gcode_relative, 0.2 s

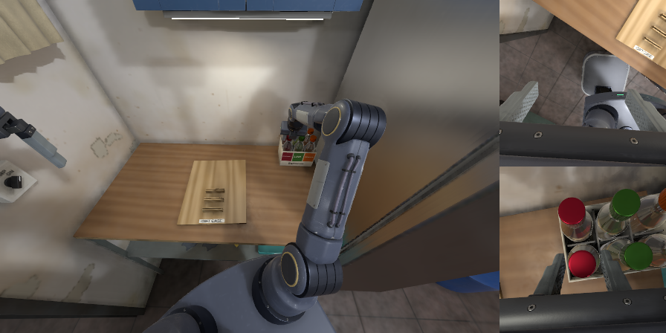R 567 -502 171, 36 -23 -90, -53 -85 0, 44. L 404 268 474, 0 0 -100, 0 -100 0, 110. Base. Head -25 48. Camera 44 -34 706, 60 -28 -75, -42 -91 0

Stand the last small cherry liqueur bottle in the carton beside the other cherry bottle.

T1 G91 G1 X-2.3 Y1.2 Z9.6
